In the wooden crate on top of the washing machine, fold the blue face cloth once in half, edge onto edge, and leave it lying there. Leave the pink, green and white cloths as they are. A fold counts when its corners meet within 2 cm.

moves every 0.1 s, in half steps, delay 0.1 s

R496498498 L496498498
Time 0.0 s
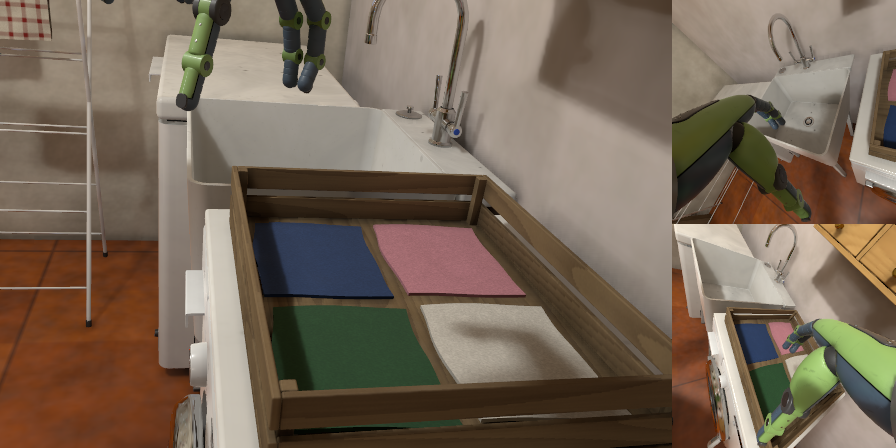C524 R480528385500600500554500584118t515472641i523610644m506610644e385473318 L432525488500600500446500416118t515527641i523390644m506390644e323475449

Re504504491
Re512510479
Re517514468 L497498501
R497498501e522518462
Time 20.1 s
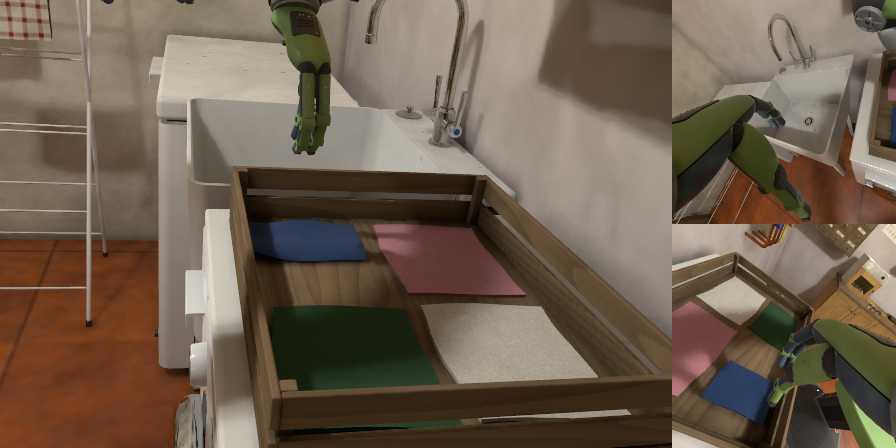C524 R491557450498600504523505403040t515513647i523568644m506568644e435484392 L432525488500600500446500416118t515527641i523390644m506390644e322475449

done
